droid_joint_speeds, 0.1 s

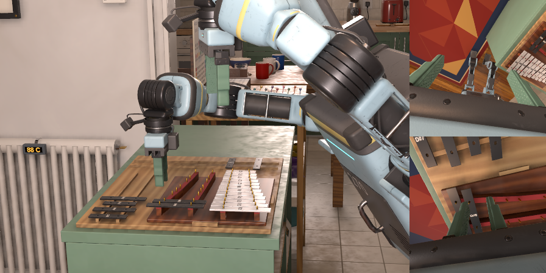R joints 125 38 -78 93 92 -104 73, 553 -208 94, -1 -1 -100, -31 -95 1, 30. L joints 165 25 -90 76 -54 115 -121, 470 146 366, 0 0 -100, 0 -100 0, 110. Torso joints 322. Base. Camera 679 1368 600, -14 -96 -25, -99 16 -3

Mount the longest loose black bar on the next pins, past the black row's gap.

[-0.02, -0.08, -0.02, -0.92, -0.23, 0.03, -0.87, 0.73, 0.00, 0.00, 0.00, 0.01, 0.00, 0.00, 0.01, 0.00, 0.002, 0.000, 0.000, 0.00]
